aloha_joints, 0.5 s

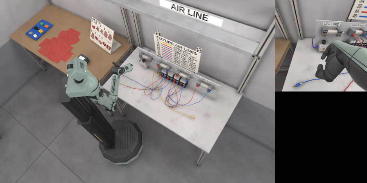R joints -70 4 124 -9 -85 53, 255 500 161, -21 42 -88, 91 41 -3, 12, tips 22 35 129, 23 78 130, 8 53 89, -13 48 80. Torso joints 745. Base. Camera 609 -826 1925, -12 50 -86, 99 -2 -15
[-1.230, 0.069, 2.169, -0.162, -1.483, 0.930, 0.10, 0.022, 0.035, 0.129, 0.023, 0.078, 0.130, 0.008, 0.053, 0.089, -0.013, 0.048, 0.080, 0.745, 0.000, 0.000, 0.000]

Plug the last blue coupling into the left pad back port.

[-1.299, 0.017, 2.003, -0.017, -1.241, 0.731, 0.10, 0.022, 0.035, 0.129, 0.024, 0.078, 0.130, 0.008, 0.053, 0.089, -0.013, 0.048, 0.080, 0.745, 0.000, 0.000, 0.000]
